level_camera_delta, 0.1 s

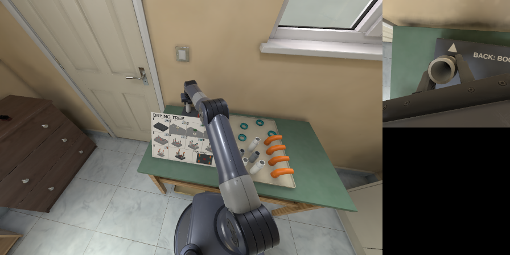R -22 626 753, -9 90 43, 98 0 19, 37. Base. Head 10 51. Camera 769, 0 77 63, 100 0 0

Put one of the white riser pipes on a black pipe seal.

R499501500500500500515 B500500500
